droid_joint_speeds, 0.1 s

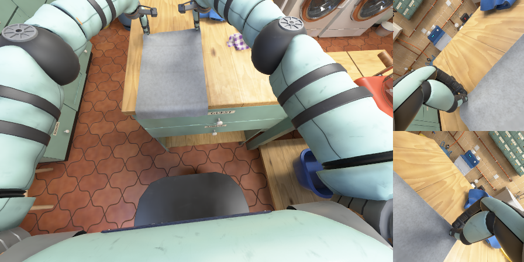R joints 103 18 -76 23 87 -58 46, 796 -74 854, 6 0 -100, 100 5 6, 0, tips 12 34 103, 14 48 105, 3 46 104. L joints 101 26 -83 29 93 -57 48, 797 135 838, 3 0 -100, -100 -1 -3, 0, tips 15 -38 102, 18 -46 105, 3 -45 104. Torso joints 141. Base. Head -6 54. Camera 200 -7 1220, 34 -6 -94, -10 -100 3

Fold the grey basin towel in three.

[-0.05, 0.19, 0.07, 0.45, -0.28, -0.16, 0.49, 1.00, 0.000, 0.000, 0.000, 0.000, 0.000, 0.000, 0.000, 0.000, 0.000, 0.04, 0.32, -0.12, 0.63, -0.23, 0.03, 0.42, 1.00, 0.000, 0.000, 0.000, 0.000, 0.000, 0.000, 0.000, 0.000, 0.000, 0.001, 0.000, 0.000, 0.00, 0.00, 0.00]
